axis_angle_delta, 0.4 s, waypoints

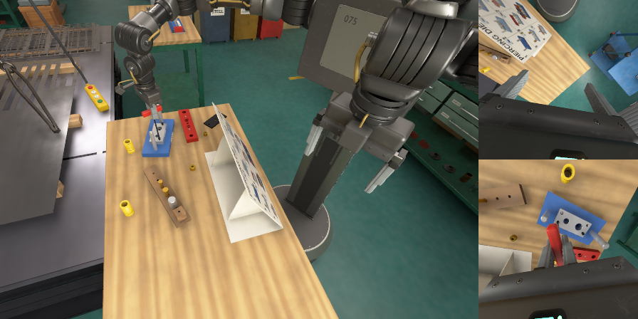R 494 -551 1030, 0 -1 -100, -11 -99 1, 15. L 511 132 1318, 0 0 -100, 0 100 0, 110. Base. Camera 845 163 1635, -52 -40 -76, -67 74 6

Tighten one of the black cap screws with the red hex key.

right position: 0.0 0.1 -0.5; rotation: -0.05 -0.08 -1.00 1.5; gripper: 0.0
left position: 0.0 0.0 0.0
base: 0.0 0.0 0.0
